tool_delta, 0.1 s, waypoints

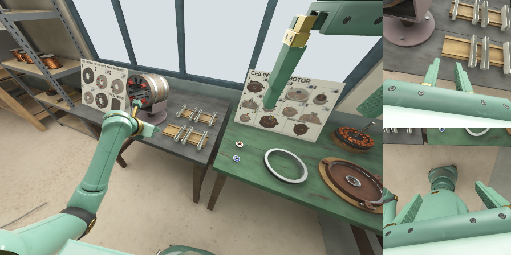R 167 92 141, 0 100 0, 99 0 -16, 110. L -175 417 418, 24 71 66, 91 6 -40, 30. Base. Camera 530, 0 70 71, 100 0 0

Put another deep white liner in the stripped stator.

R500500500 L487575544497506496500 B500500500
